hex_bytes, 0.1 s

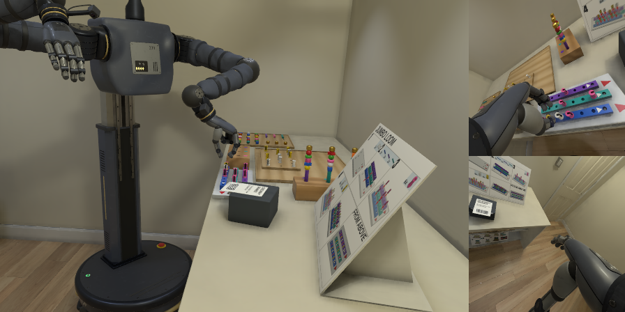R -396 59 881, 0 100 0, 59 0 -81, 96, tips 15 -30 113, 21 123 113, 4 124 114, -13 124 110, -29 118 91. L -17 307 1159, 3 100 3, -97 4 -25, 18, tips 15 -31 124, 23 -64 125, 7 -64 125, -10 -40 66, -21 -39 60. Base. Camera 410, 1 26 97, 100 -4 0

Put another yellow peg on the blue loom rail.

800800800800800800000800800800800800800800800800800800800800800800800800800800800800CED800800800800800800800800800800800800800800800800800800
